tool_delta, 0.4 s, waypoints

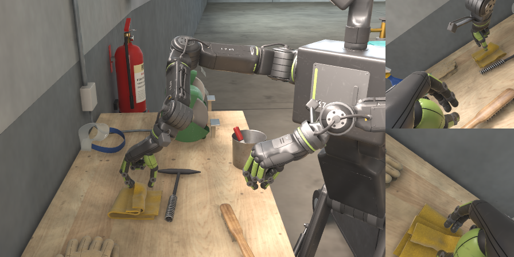R -152 569 991, -1 100 0, -100 -1 10, 38, tips 15 20 124, 24 73 125, 6 73 125, -10 41 66, -21 39 59. L 142 465 804, -20 97 13, 98 20 1, 6, tips 15 -36 125, 24 -57 125, 6 -57 125, -10 -40 66, -22 -39 60. Camera 648, -1 38 92, 100 2 0

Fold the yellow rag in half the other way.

R500500493500500500501t500500500i500499500m500500500r500500500l500500499 L500500500500500500501t500500500r500500500l500500500
